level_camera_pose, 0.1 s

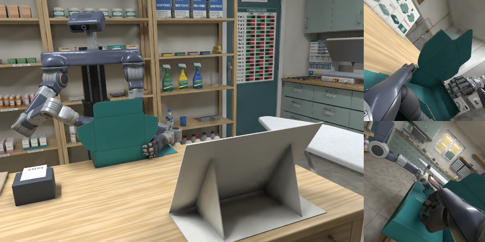R -380 389 1244, 28 95 12, 87 -30 40, 0, tips 17 46 117, 21 57 122, 4 65 123, -12 67 122, -28 70 109. L -214 428 1297, -96 -2 -28, -28 -1 96, 96, tips 15 37 106, 21 -130 107, 4 -130 108, -12 -130 104, -31 -126 80. Base. Camera 1347, -1 25 97, 100 3 0
R405597561528595512587470540000t500500500i500500500m500500500r500500500l500500500 L446607574404498472472499596096t500500500i500500500m500500500r500500500l500500500 B500500500

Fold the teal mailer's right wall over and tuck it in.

R406599561514599505590485540000t500506499i500493499m500494500r500496500l500494500 L446610574404493473473496596096t498498502i499504502m500499500l499499499
